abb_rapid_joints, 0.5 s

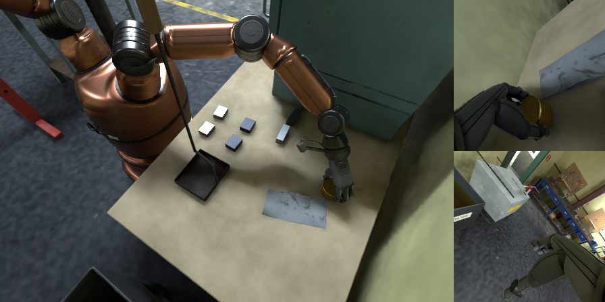R joints -26 41 1 79 -50 44 52, 594 20 298, 0 0 -100, 100 0 0, 81, tips 13 -10 103, 18 89 104, 3 90 105, -11 90 102. L joints -50 -69 -111 61 -36 30 -46, -11 803 21, 3 5 -100, -64 -76 -6, 52, tips 13 -5 105, 17 -69 105, 3 -70 105, -11 -65 102. Torso joints 18. Camera 381 750 717, -42 -35 -84, -55 83 -7
T_ROB_R: MoveAbsJ [-26.1,40.5,1.1,79.0,-49.9,43.5,52.3], vmax, fine, tool0;
T_ROB_R: g_MoveTo 80.6;
T_ROB_R: Set_thumb [12.5,-10.3,103.3];
T_ROB_R: Set_index [17.8,89.0,104.3];
T_ROB_R: Set_middle [3.3,89.6,105.3];
T_ROB_R: Set_ring [-10.6,89.9,102.2];
T_ROB_L: MoveAbsJ [-49.8,-68.6,-110.8,60.6,-36.0,30.2,-45.7], vmax, fine, tool0;
T_ROB_L: g_MoveTo 52.1;
T_ROB_L: Set_thumb [12.8,-5.1,104.8];
T_ROB_L: Set_index [17.4,-69.0,105.3];
T_ROB_L: Set_middle [3.3,-70.4,105.2];
T_ROB_L: Set_ring [-10.5,-64.7,102.2];
Set_torso [18.4];

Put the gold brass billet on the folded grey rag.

T_ROB_R: MoveAbsJ [-25.9,40.4,1.1,79.1,-49.9,43.4,52.2], vmax, fine, tool0;
T_ROB_L: MoveAbsJ [-48.1,-65.7,-110.3,63.7,-35.5,30.1,-44.0], vmax, fine, tool0;
T_ROB_L: g_MoveTo 37.4;
T_ROB_L: Set_thumb [15.7,-45.4,94.7];
T_ROB_L: Set_index [16.7,-45.2,100.4];
T_ROB_L: Set_middle [4.1,-56.7,102.2];
T_ROB_L: Set_ring [-10.2,-59.8,101.3];
